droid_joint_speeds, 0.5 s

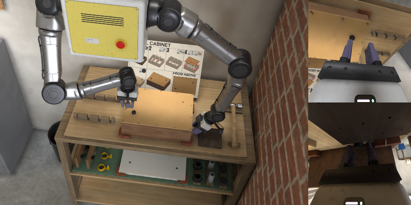R joints -2 64 -87 75 -4 21 3, 39 -433 43, 0 53 -85, -100 1 0, 34. L joints -25 4 -75 113 -24 -101 69, -10 -77 228, 0 0 -100, 0 100 0, 36. Torso joints 612. Base. Camera -1106 -268 1416, 69 4 -73, 11 -99 5

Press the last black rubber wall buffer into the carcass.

[0.00, 0.00, 0.00, 0.00, 0.00, 0.00, 0.00, 1.00, 0.00, 0.00, 0.00, 0.00, 0.00, 0.00, 0.00, 0.61, 0.000, 0.000, 0.000, 0.000]
